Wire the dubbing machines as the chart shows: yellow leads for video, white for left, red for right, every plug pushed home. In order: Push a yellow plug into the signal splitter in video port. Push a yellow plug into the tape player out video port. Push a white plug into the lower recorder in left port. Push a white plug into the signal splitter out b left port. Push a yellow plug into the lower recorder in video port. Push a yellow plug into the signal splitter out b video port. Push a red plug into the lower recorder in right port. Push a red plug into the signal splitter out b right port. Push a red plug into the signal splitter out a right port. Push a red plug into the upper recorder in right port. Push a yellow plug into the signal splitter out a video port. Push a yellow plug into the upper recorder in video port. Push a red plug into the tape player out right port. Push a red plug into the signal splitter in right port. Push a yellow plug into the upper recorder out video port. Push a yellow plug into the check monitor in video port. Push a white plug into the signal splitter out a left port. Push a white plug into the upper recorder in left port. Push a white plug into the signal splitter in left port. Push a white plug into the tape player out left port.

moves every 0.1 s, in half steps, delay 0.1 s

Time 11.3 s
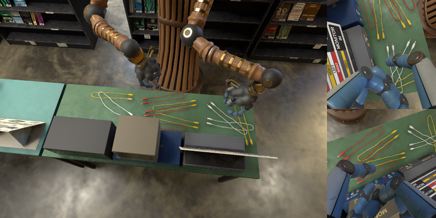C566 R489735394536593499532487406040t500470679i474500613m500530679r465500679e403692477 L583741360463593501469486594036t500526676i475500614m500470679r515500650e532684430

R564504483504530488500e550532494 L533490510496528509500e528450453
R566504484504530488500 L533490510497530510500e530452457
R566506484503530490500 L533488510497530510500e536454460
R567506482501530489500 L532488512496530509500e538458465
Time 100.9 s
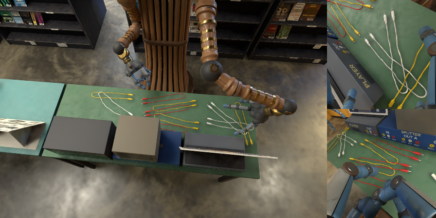C566 R466776414556552436436576507027t500478678i474500614m500525679r466500632e446774556 L611785362444582515526500597195t500611679i644500659m500391679r355500659e556706392

L475502505497498492500t500489500m500506500e462490496
L453508508496496485500t500487500m500512500e422476495
L433510509496496478500t500489500m500511500e394462498
L420512512496496473500t500493500m500511500e379452504
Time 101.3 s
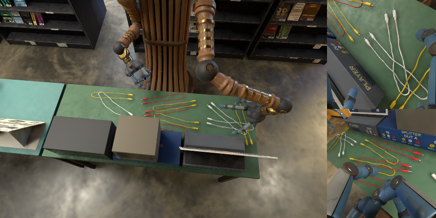C566 R466776414556552436436576507027t500478678i474500614m500525679r466500632e446774556 L606786362449585512525501597183t500601679i645500658m500398679r354500658e547704391

L415514513496494473500t500495500m500511500e371456516
L414518515498494472500t500495500m500511500
L414516515498496472500t500494500m500511500e364504548
L415516513496496473500t500493500m500511500
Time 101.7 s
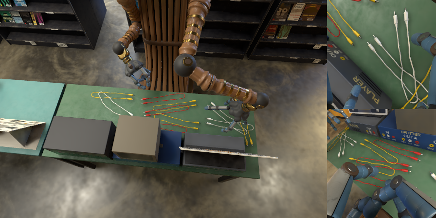C566 R466776414556552436436576507027t500478678i474500614m500525679r466500632e446774556 L589790365466594507520500598161t500592679i645500658m500412679r354500658e519696395

L416516512494494472500t500492500m500511500e373528575
L419518511496494473500t500492500m500511500
L426518510496496476500t500492500m500512500
R501500503 L436516508496496480500t500492500m500512500
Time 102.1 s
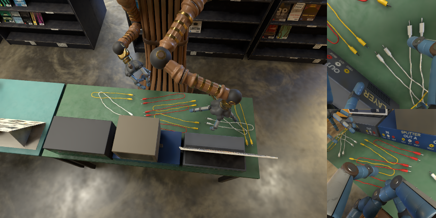C566 R466776414556552436436576507027t500478678i474500614m500525679r466500632e446774555 L571795367486599503515500599137t500583679i645500658m500425679r354500658e490701411

L447512507497496483500t500492500m500512500
L461508507497498487500t500492500m500512500
L480504504t500491500m500512500e477500524
L495502502499500497500t500489500m500513500
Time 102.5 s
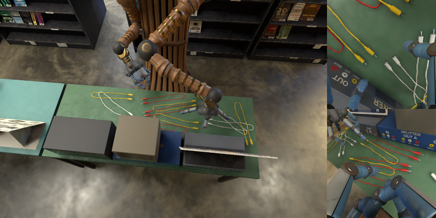C566 R466776414556552436436577507027t500478678i474500614m500525679r466500632e446774556 L559798368499600500513500599113t500572679i645500658m500440679r354500658e476705425

L502500501500500500500t500488500m500513497
Lt500488500m500513492
Lt500487500m500511489
Lt500487499m500505493
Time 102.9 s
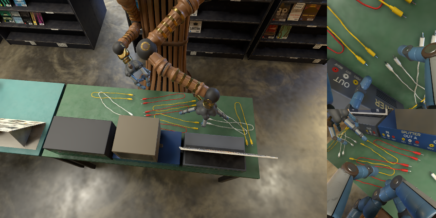C566 R466776414556552436436577507027t500478678i474500614m500525679r466500632e446774556 L559798368500600500513500599082t500558679i645500658m500456676r354500658e475704426

Lt500487493m500504494
Lt500487488
Lt500493492
Lt500496494
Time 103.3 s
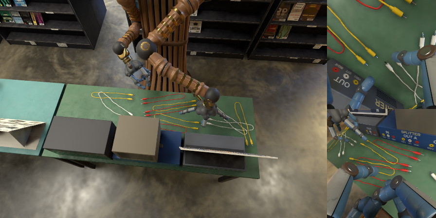C566 R466776414556552436436577507027t500478678i474500614m500525679r466500632e446774556 L559798368500600500513500599056t500540672i645500658m500464666r354500658e475704426

L502500501t500498499m500502499
L504500500t500501501m500499500
Lt500499499m500501499
Lt500500499m500499500
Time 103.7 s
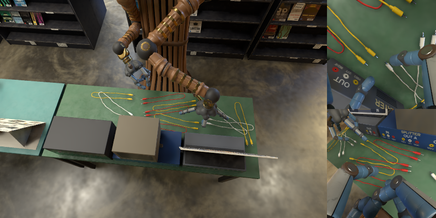C566 R466776414556552436436577507027t500478678i474500614m500525679r466500632e446774556 L559798368500600500513500599051t500536668i645500658m500465665r354500658e475704425

Lt500499497
hold
L496508500t500495497m500505498
L484528496t500490498m500511498
L477540493t500489498m500511498
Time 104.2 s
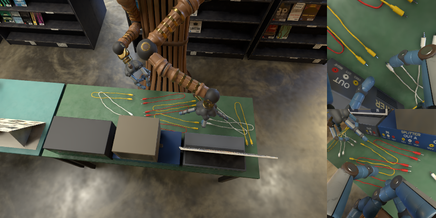C566 R466776414556552436436577507027t500478678i474500614m500525679r466500632e446774556 L558800367500600500513500599046t500533664i645500658m500467664r354500658e475705426

L477540493m500506499e498514508
L484530496m500505499
L493514501t500498500
L499502502t500498499m500502499
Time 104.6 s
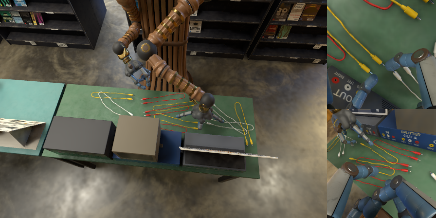C566 R466776414556552436436577507027t500478678i474500614m500525679r466500632e446774556 L554807366500600500513500599028t500524663i645500658m500476663r354500658e475708427

Lt500494497i496500504m500506496r503500502
Lt500499499i500500499m500501499r500500499
Lt500498499i497500502m500505498r501500501
Lt500502502i503500498m500498503r497500497
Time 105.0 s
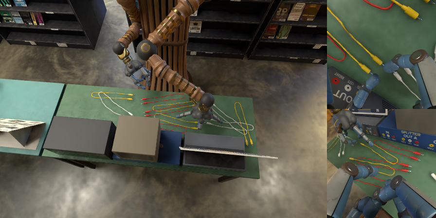C566 R466776414556552436436577507027t500478678i474500614m500525679r466500632e446774556 L554808366500600500513500599020t500520661i643500660m500480660r359500662e475708428

Lr495500496
Lm500497502r495500496
L501502503t500506500m500494500
L501512507t500510500m500489500
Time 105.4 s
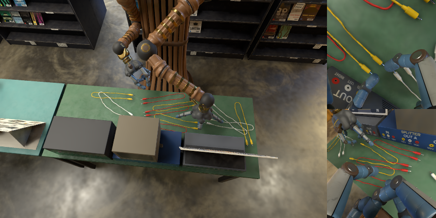C566 R466776414556552436436577507027t500478678i474500614m500525679r466500632e446774556 L554808366500600500513500599023t500522663i646500657m500479663r356500659e475708428

L502520510
L504526509500498500500
L503528508
L504528506
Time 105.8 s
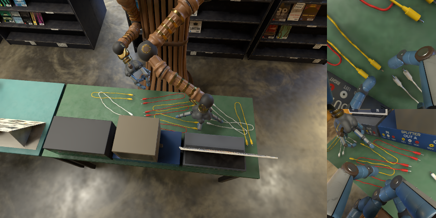C566 R466776414556552436436577507027t500478678i474500614m500525679r466500632e446774556 L554813367500600500512500599043t500531663i646500657m500468663r354500657e475711428

L501522503
L499518502
L499512502e504502497
L501506503
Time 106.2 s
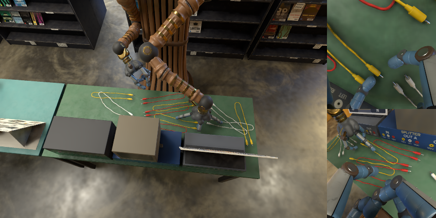C566 R466776414556552436436577507027t500478678i474500614m500525679r466500632e446774556 L554818368500600500512500599043t500531663i646500657m500468663r354500657e476714429

hold
hold
hold
L502504501t500495500m500504500
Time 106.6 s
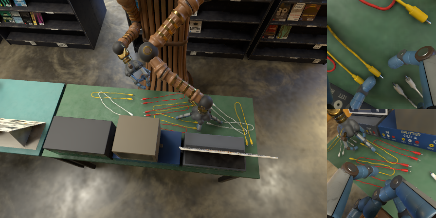C566 R466776414556552436436577507027t500478678i474500614m500525679r466500632e446774556 L554818368500600499512501599043t500531663i646500657m500468662r354500657e476713429

L504506502
L503508504t500495500m500504500
Lt500495500m500503501
L503508504t500496500m500503501
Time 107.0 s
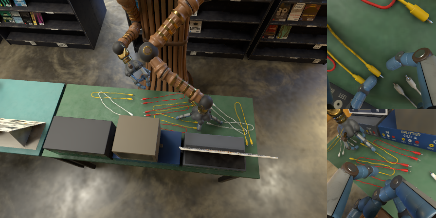C566 R466776414556552436436577507027t500478678i474500614m500525679r466500632e446774556 L554818367500600498512502599033t500526663i646500657m500473661r354500657e476714429

Lt500495500m500503501
Lt500496500m500503501
L500508504t500495500m500502502
Lt500495500m500502502
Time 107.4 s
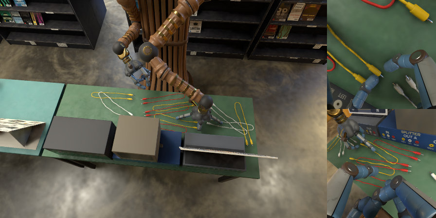C566 R466776414556552436436577507027t500478678i474500614m500525679r466500632e446774555 L554818367500600498512502599021t500520663i646500657m500479660r354500657e476714429

Lt500495500m500502502
Lt500495500m500502502
Lt500495500m500501503
Lt500495500m500501502
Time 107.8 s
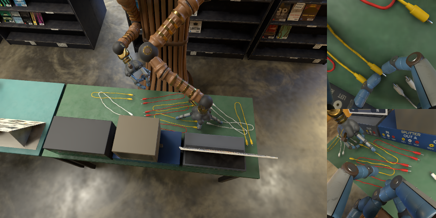C566 R466776414556552436436577507027t500478678i474500614m500525679r466500632e446774555 L554818367500600498512502599009t500513663i646500657m499485660r354500657e476714429

Lt500498500m501497502
Lt500499498i498500502m501499500r502500501
Lt500498497i493500506m501502499r506500505
Li493500506r508500506
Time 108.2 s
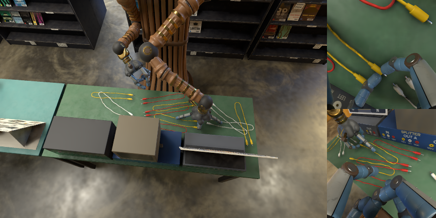C566 R466776414556552436436577507027t500478678i474500614m500525679r466500632e446774555 L554818368500600499512501599006t500512663i645500658m499485660r356500659e476714429

Li492500506r508500506
Li492500506r508500506
Li492500506r508500505
Li492500506r508500505
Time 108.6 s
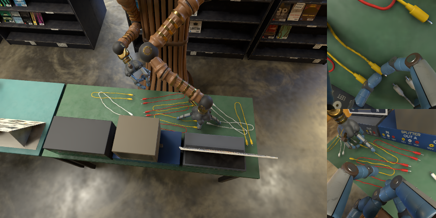C566 R466776414556552436436577507027t500478678i474500614m500525679r466500632e446774555 L554818368500600499512501599006t500512662i639500663m499486660r364500665e476714429

hold
hold
hold
L501500503
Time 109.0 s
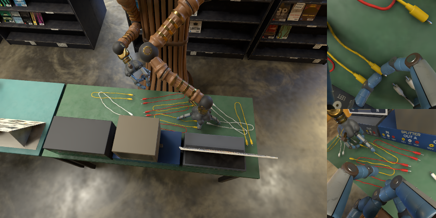C566 R466776414556552436436577507027t500478678i474500614m500525679r466500632e446774555 L554818368500600499512501599006t500511662i638500664m499486661r365500666e477714429

L501494503i492500506r507500504
L502488501t500497499i492500506r506500504
L502484501i492500505r505500504
L502480501t500499499i496500503m500501499r503500503
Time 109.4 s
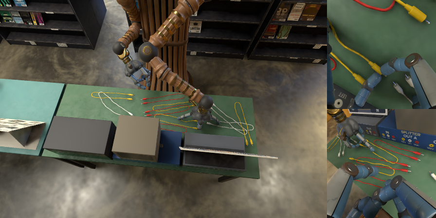C566 R466776414556552436436577507027t500478678i474500614m500525679r466500632e446774556 L554817367500600500512500599005t500510662i632500669m500485661r371500669e476713429

L501480503t500499499i499500500m500501499
L501482503i501500499r499500500
L502484501t500499500i503500498r498500498
L502486501i501500499r497500498
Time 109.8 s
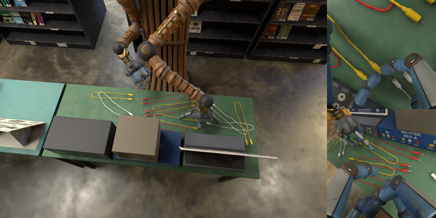C566 R466776414556552436436577507027t500478678i474500614m500525679r466500632e446774556 L554813368500600500512500599006t500510662i630500670m500485661r372500671e475712429

L501488503i500500499e500490496
Li500500499r498500499
Li501500499r499500499
hold
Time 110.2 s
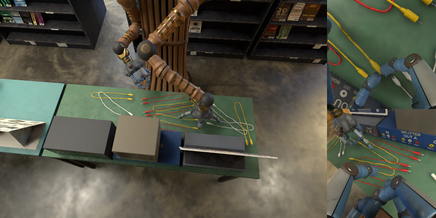C566 R466776414556552436436577507027t500478678i474500614m500525679r466500632e446773556 L554811368500600500512500599005t500510662i631500669m500485661r369500669e475710429

hold
R506500501496500498500 L496492512498508504500
R509502500494500499500 L493484523496518507500t500499499m500501500
R510502503494500499500 L490478533496524512500
R513502502492500498500 L487476538496528513500
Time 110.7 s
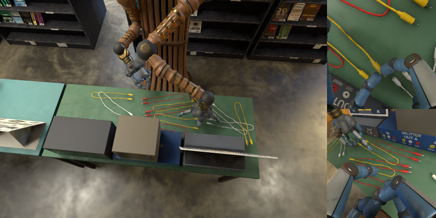C566 R467776413556551434436577505027t500478678i474500614m500525679r466500632e446773557 L553809370498600499518502598005t500510662i631500668m500485661r369500669e474710430

R515504501490500497500 L487476538496530513500m500502499e493492505
R518506500490500497500 L487476536496528513500t500498499i498500502m500503498r502500501
R523508498 L485478530497528514500i496500503m500503498r504500503
R529508496 L484482528498530513500i494500504r505500504
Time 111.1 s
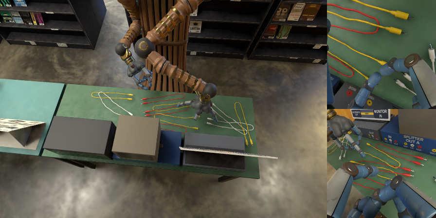C566 R470777413557545431438578500027t500478678i474500614m500525679r466500632e447770561 L550804378487599496539508592003t500509661i631500669m500486661r369500669e472708432

R531508496 L483484521496530513500t500498502i516500488m500502503r483500488
R531508496 L479488514496528513500t500498502e504498491
R533510496 L479490512497528514500m500503502
R533510496500498500500 L477492511497528514500m500505500
